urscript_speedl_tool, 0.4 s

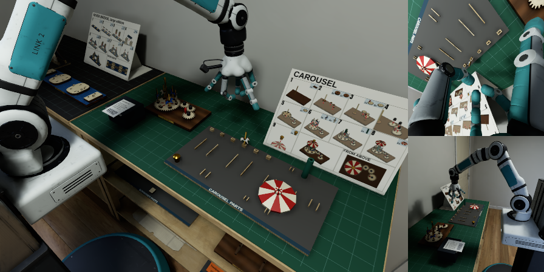R 117 431 716, 15 99 -6, 74 -7 67, 20, tips 0 -18 133, 111 -36 131, 11 14 133, -11 15 133, -113 -36 130. Base. Camera 644, 1 65 76, 100 -1 0

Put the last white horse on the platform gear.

speedl(in_tool([-0.102, 0.014, 0.194, -0.05, 0.01, -0.32]), a=5)
rq_move(223)
set_thumb([0.000, 0.000, 0.000])
set_index([0.000, 0.000, 0.000])
set_middle([0.000, 0.000, 0.000])
set_ring([0.000, 0.000, 0.000])
set_little([0.000, 0.000, 0.000])
set_base([0.000, 0.000, 0.000])
